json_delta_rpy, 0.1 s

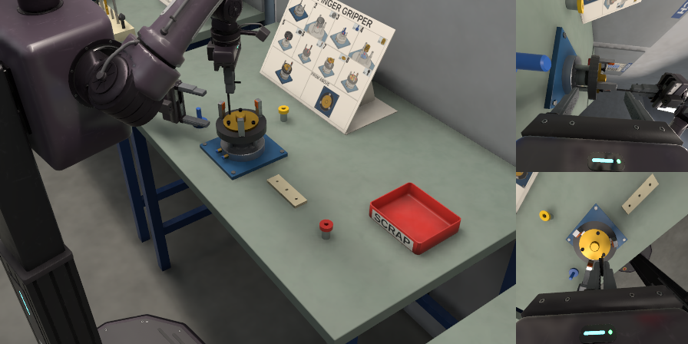R 441 -30 210, 0 0 -100, -76 -65 0, 4. L 428 78 107, 35 -94 0, 0 0 100, 85. Base. Camera -332 -1035 963, 50 60 -63, 74 -67 -4

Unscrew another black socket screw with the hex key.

{"right": {"position": {"x": 2.1, "y": -1.7, "z": 0.6}, "rotation": {"roll": 0.0, "pitch": 0.0, "yaw": -11.6}, "grip": 0.00}, "left": {"position": {"x": 0.3, "y": -0.1, "z": -0.2}}}
